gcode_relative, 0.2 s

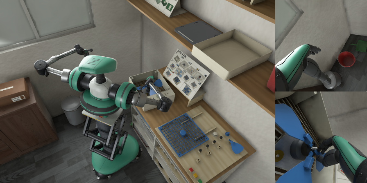R 541 -217 868, 43 -34 -84, 70 71 7, 9, tips 15 34 124, 25 58 125, 6 59 124, -10 43 56, -22 41 51. L 365 405 1096, 0 0 -100, -91 -42 0, 96, tips 15 12 123, 21 -106 124, 4 -106 125, -13 -107 122, -28 -104 102. Base. Camera -753 -675 2271, 60 29 -74, 43 -90 -1

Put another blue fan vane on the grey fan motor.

T1 G91 G1 X0.0 Y0.0 Z0.0 A0.0 B0.0 C0.0 S10.8
T1 M100 (thumb) -1.3 -9.2 2.3
T1 M100 (index) 1.0 6.3 1.6
T1 M100 (middle) 0.2 5.7 1.7
